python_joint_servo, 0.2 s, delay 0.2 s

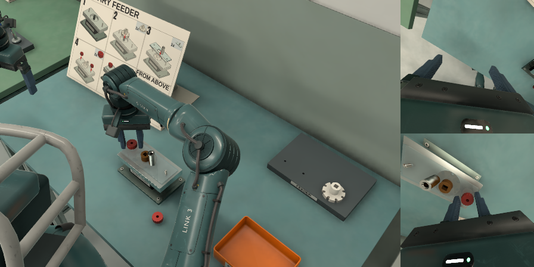R joints 120 0 -109 72 -56 84 42, 464 53 88, 0 0 -100, -38 92 0, 34. L joints -31 133 36 77 126 -95 13, 473 396 179, 0 0 -100, 0 -100 0, 110. Torso joints 255. Base. Camera -116 -350 874, 63 23 -74, 35 -94 0
right.servo_j([2.089, 0.001, -1.898, 1.256, -0.973, 1.462, 0.742])
right.gripper.move(0.034)
left.servo_j([-0.546, 2.325, 0.629, 1.338, 2.194, -1.653, 0.227])
left.gripper.move(0.110)
torso.move(0.255)
base.move(0.000, 0.000, 0.000)

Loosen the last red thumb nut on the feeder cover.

right.servo_j([2.178, -0.035, -2.029, 1.256, -0.832, 1.387, 1.558])
